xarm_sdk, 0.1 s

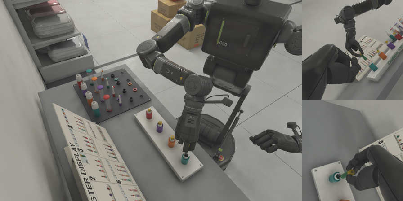R 537 61 138, 0 -1 -100, 94 34 0, 5, tips 15 37 124, 24 57 126, 6 57 125, -10 42 56, -22 42 51. L 388 250 117, 55 -57 -61, -25 58 -77, 0, tips 35 -65 102, 21 -42 64, 6 -40 64, -10 -38 59, -22 -37 55. Base. Camera 916 160 741, -57 -40 -72, -59 80 2
right.set_servo_cartesian([536.8, 60.7, 137.7, -179.7, 0.2, 110.0])
right.set_gripper_position(48)
right.move_thumb(14.9, 36.6, 124.1)
right.move_index(23.9, 57.2, 125.8)
right.move_middle(5.7, 56.9, 125.1)
right.move_ring(-10.5, 42.4, 55.8)
right.move_little(-22.1, 42.2, 50.7)
left.set_servo_cartesian([387.9, 250.2, 116.9, -128.2, 10.4, -144.1])
left.set_gripper_position(0)
left.move_thumb(34.8, -65.1, 102.2)
left.move_index(20.7, -42.2, 63.7)
left.move_middle(5.8, -39.8, 64.2)
left.move_ring(-9.9, -37.7, 58.8)
left.move_little(-22.1, -37.4, 54.9)
base.move(0.0, 0.0, 0.0)

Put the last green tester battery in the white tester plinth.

right.set_servo_cartesian([537.9, 64.6, 122.5, -180.0, 0.1, 110.0])
right.set_gripper_position(0)
right.move_thumb(16.2, 45.5, 121.2)
right.move_index(22.4, 50.5, 123.5)
right.move_middle(5.8, 54.2, 124.4)
right.move_ring(-10.7, 42.4, 55.9)
right.move_little(-21.4, 41.4, 51.1)
left.set_servo_cartesian([387.6, 249.7, 117.3, -128.2, 10.5, -144.1])
left.move_thumb(34.7, -64.9, 101.4)
left.move_index(20.8, -42.1, 63.7)
left.move_middle(5.8, -39.8, 64.1)
left.move_ring(-10.0, -37.7, 58.7)
left.move_little(-21.7, -37.1, 54.9)
base.move(-0.1, -0.2, 0.0)
